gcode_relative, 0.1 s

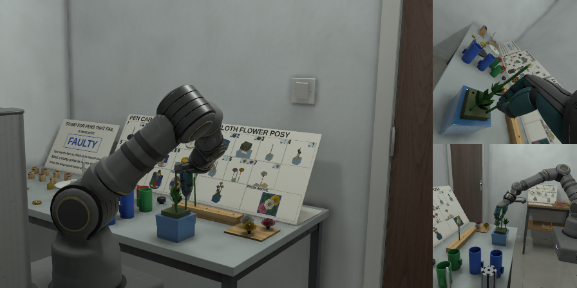R 495 122 129, 12 21 -97, 49 84 24, 0, tips 14 35 102, 14 48 105, 4 45 106. Base. Camera -529 -756 491, 79 59 -16, 61 -80 2

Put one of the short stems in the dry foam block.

G91 G1 X-0.4 Y0.1 Z-0.5
